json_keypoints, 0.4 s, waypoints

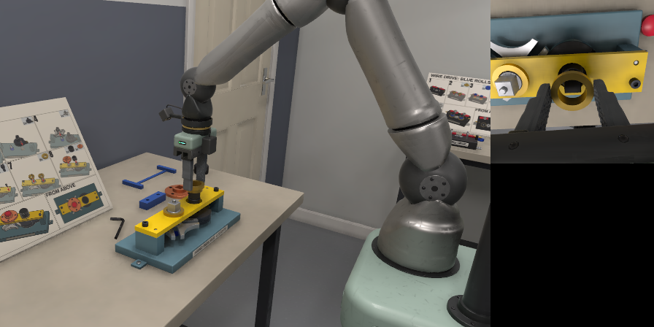R 532 32 981, 0 0 -100, 1 -100 0, 45. Camera 52 833 1360, 38 -86 -33, -90 -43 8
{"arm": {"points": [532.2, 31.7, 1100.8, 531.8, 64.4, 980.8, 532.2, -0.9, 980.8]}}

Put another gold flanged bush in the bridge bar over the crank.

{"arm": {"points": [532.3, 31.6, 1097.9, 531.9, 61.1, 977.9, 532.3, 1.9, 977.9]}}
